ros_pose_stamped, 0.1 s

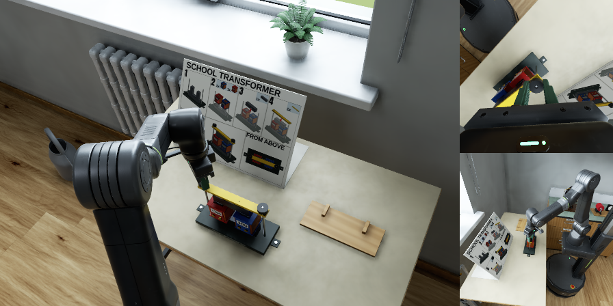R 471 229 167, 0 -1 -100, 50 86 0, 27. Base. Camera 11 -308 1110, 47 43 -77, 58 -81 -10
pose: {position: {x: 0.4714, y: 0.2287, z: 0.1666}, orientation: {x: 0.261, y: 0.965, z: -0.002, w: 0.003}}
gripper: {position: 0.0268}
base: {forward: 0.0000, left: 0.0000, turn_left: 0.000}

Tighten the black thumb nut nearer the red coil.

pose: {position: {x: 0.4714, y: 0.2288, z: 0.1660}, orientation: {x: 0.476, y: 0.880, z: 0.001, w: 0.004}}
gripper: {position: 0.0000}
